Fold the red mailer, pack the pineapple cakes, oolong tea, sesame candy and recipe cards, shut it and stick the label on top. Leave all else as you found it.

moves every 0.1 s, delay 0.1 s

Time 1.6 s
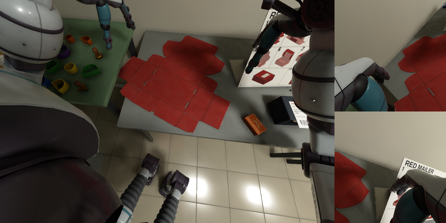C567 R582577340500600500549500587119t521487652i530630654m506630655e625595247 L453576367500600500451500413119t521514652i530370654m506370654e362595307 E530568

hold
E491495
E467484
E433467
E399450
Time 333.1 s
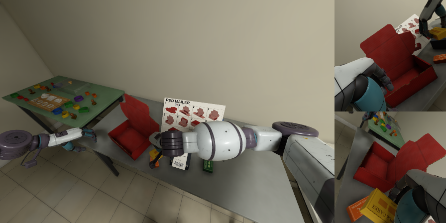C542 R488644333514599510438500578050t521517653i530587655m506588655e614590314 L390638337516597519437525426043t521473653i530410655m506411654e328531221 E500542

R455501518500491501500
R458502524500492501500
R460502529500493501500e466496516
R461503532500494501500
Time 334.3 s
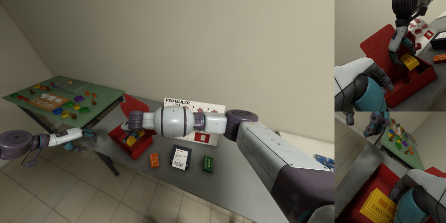C542 R445653363511599513420501560050t521517653i530587655m506588655e575591329 L391638337516597519437525426043t521473653i530410655m506411654e328531221 E500542

R500523505e498509496
R501523504
R501522502
R500523500
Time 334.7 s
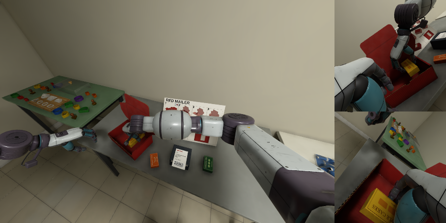C542 R444663366510599514420500560050t521517653i530587655m506588655e574595328 L390638337516597520437526426043t521473653i530410655m506411654e328531221 E500542

R500521501
R500519501
R501518501e498506497
R501515501
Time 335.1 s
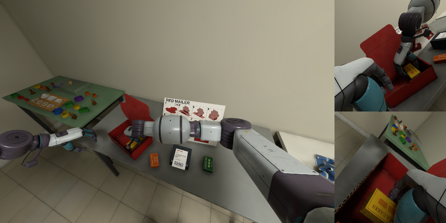C542 R444671366510599513420500560050t521517653i530587655m506588655e573599326 L391638337516597520437526426043t521473653i530410655m506411654e328531221 E500542

R501509502t502516498
hold
hold
hold
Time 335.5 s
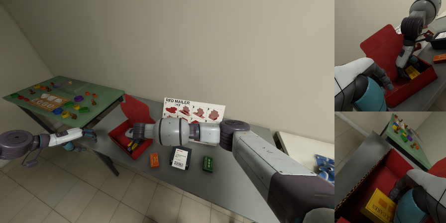C542 R444675366510599514420500560050t522517653i530587655m506587655e572600325 L391638337516597520437526426043t521473653i530410655m506411654e328531221 E500542

R500500499
R500503499
R500505499
R499505500
R499504500
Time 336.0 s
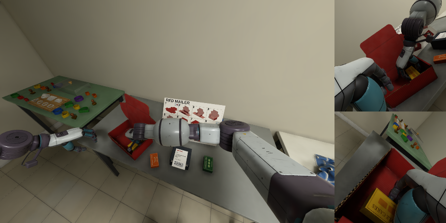C542 R444676366510599514420500560050t522517653i530587655m506587655e572601325 L391638337516597520437526426043t521473653i530410655m506411654e328531221 E500542

R499504500
R500504500
R500499500
hold
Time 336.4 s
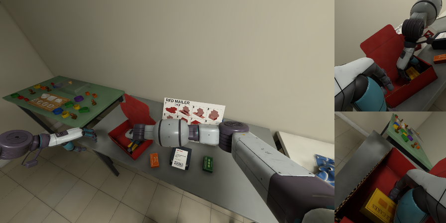C542 R444677366510599514420500560050t522517653i530587655m506587655e572602325 L390638337516597520437526426043t521473653i530410655m506411654e328531222 E500542

hold
hold
hold
hold
Rt500511499i500494499m500496499
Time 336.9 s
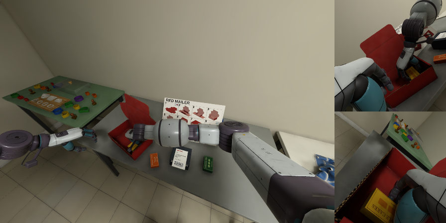C542 R444677366510599514420500560050t522517653i530587655m506587655e572602325 L391638337516597520437526426043t521473653i530410655m506411654e328531222 E500542

R500498500t500502500i500498500m500499500
R500495500t500499500i500501500m500501500
R500492500
R500488499t500499500i500501500m500501500
R499484499i500501500m500501500
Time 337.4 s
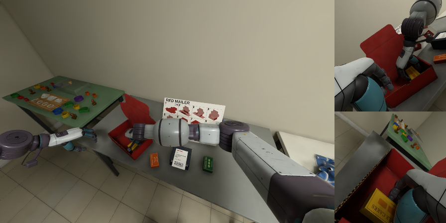C542 R444675366510599514420500560053t522515653i530589655m506589655e572601325 L391638337516597520437526426043t521473653i530410655m506411654e328531221 E500542

R498479499t500497500i500504500m500504500
R498478499t500495500i500510500m500510500
R498476498t499492500i500514500m500514500e501486507
R500477497i500512500m500513500
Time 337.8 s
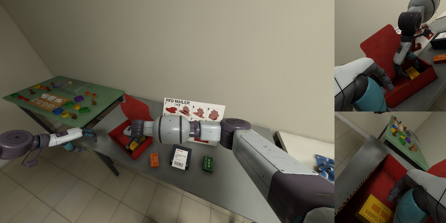C542 R443666366510599514420499560064t522512653i530595655m506595655e573597327 L391638337516597520437526426043t521473653i530410655m506411654e328531222 E500542

R502477494t499497500
R505479490t500501500
R510479486
R515481483t500503500
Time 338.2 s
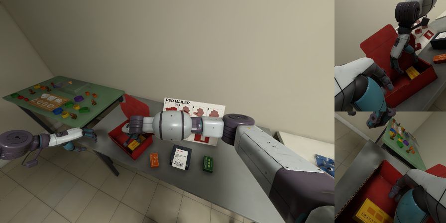C542 R444658363510599514420499560078t521507653i530605655m506605655e575594328 L391638337517597520438526426043t521473653i530410655m506411654e328531221 E500542

R520484480500499499500
R525487478500498499500e525492497
R530491476501498499500
R535493474501497499500
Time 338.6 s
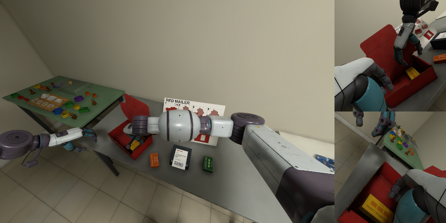C542 R452651355510598515419499559075t521510653i530605655m506606655e583591327 L391638337517597520438526426043t521473653i530410655m506411654e328531222 E500542

R539496472501496498500e539493489
R542497473501496498500
R544499473501496498500
R545500473501496498500e544492481
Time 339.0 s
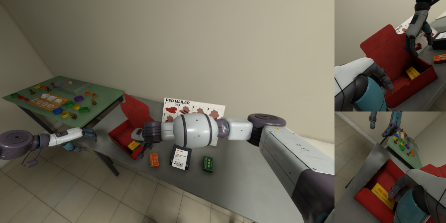C542 R467649344511598518416499555075t521510653i530605655m506606655e599589322 L391638337517597520438526426043t521473653i530410655m506411654e328531221 E500542

R545500476501495498500
R545500481501495498500
R546501486501496498500e545486474
R547501490501496499500
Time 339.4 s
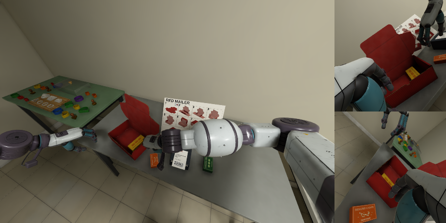C542 R486649334511597521413499549075t521510653i530605655m506606655e618586313 L391638337517597520438526426043t521473653i530410655m506411654e328531221 E500542

R548502495501496499500
R549504497501496499500e544480466
R550503499501496499500
R551502500501496499500
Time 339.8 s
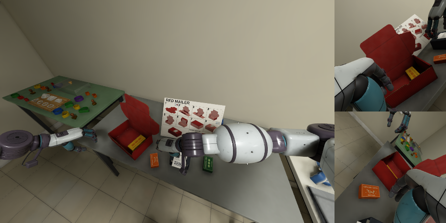C542 R505650332511596524410499544075t521510653i530605655m506606655e637579300 L391638337517597520438526426043t521473653i530410655m506411654e328531222 E500542

R551503500500496499500
R549503500500496499500e534475460
R549503500501496499500
R549503500501496499500
